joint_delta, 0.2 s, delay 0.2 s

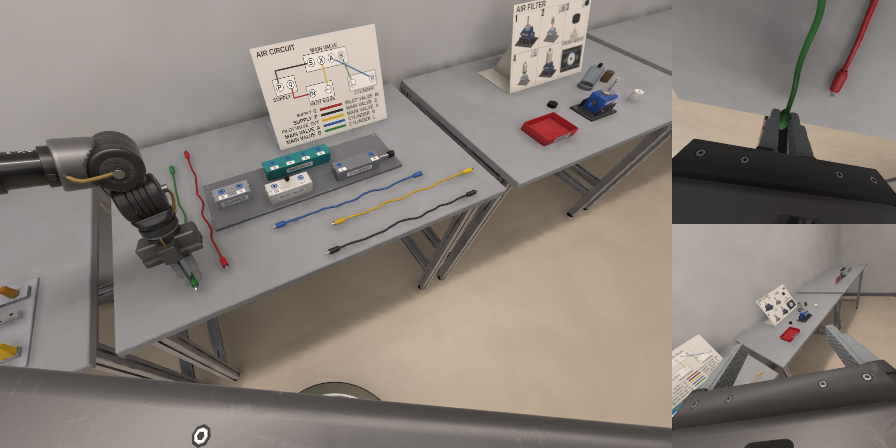R joints 28 138 -41 144 0 -38 -47, 422 -533 504, 93 -29 -21, -30 -95 -5, 110. L joints 82 55 -106 107 -72 11 -10, 378 351 60, -31 -20 -93, 50 -86 2, 13. Torso joints 793. Base. Head 5 54. Camera 123 7 658, 58 5 -81, 8 -100 0

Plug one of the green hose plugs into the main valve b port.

R498502502499500502503500 L605519539592531452493487 T499 B500500500
